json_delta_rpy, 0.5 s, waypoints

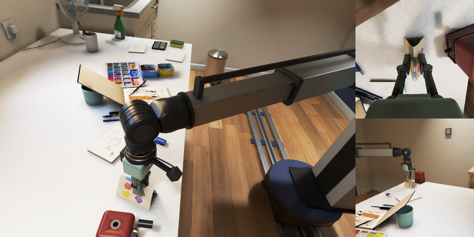R 918 474 58, 0 0 -100, 35 94 0, 20. Camera 844 788 564, -1 -77 -63, -99 -7 9

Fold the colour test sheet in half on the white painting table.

{"arm": {"position": {"x": -5.7, "y": 2.5, "z": 6.8}, "grip": 0.00}}
